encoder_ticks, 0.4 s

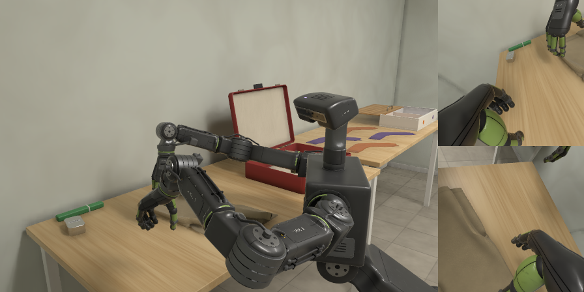R joints 98 6 -69 43 89 -103 -50, 573 -73 127, 0 -43 -90, 0 90 -43, 96, tips 15 -12 123, 21 106 124, 4 107 125, -13 106 121, -28 104 102. L joints 116 65 -92 109 94 -71 39, 478 239 165, -4 -17 -98, -98 21 1, 46, tips 15 -16 124, 21 -77 125, 4 -78 125, -13 -78 122, -27 -80 109. Torso joints 222. Base. Camera 98 1064 628, 24 -93 -26, -97 -25 -2
3160,2116,1264,2538,3057,872,1473,96,15,-12,123,21,106,124,4,107,125,-13,106,121,-28,104,102,3365,2783,1002,3285,3119,1239,2486,46,15,-16,124,21,-77,125,4,-78,125,-13,-78,122,-27,-80,109,222,0,0,2048

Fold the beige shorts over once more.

3160,2111,1263,2530,3056,873,1469,96,15,-12,123,21,106,124,4,107,126,-13,106,122,-28,105,102,3363,2783,1002,3282,3120,1241,2483,46,15,-16,124,21,-78,125,4,-78,126,-13,-78,122,-27,-80,109,222,7,15,2009
